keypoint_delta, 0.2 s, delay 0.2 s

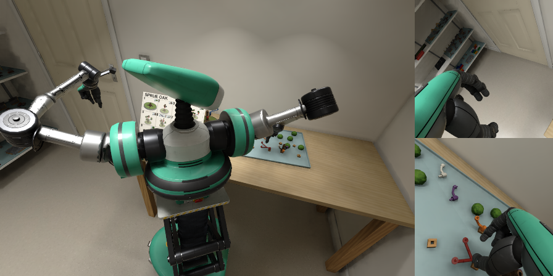R 389 752 919, -4 100 1, 26 0 97, 12, tips 15 28 125, 15 67 126, 7 43 74, -10 41 66, -21 39 60. L -541 504 872, 0 100 0, 74 0 -67, 45, tips 15 -16 124, 24 -76 125, 6 -77 125, -10 -40 66, -21 -39 59. Base. Camera 835, 2 63 77, 100 -3 0

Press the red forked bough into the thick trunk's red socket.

R524520484506499492511500500t500500500i500500500m500500500r500500500l500500500 L500500500503500498497500504t500500500i500500500r500500500l500500500 B500500500
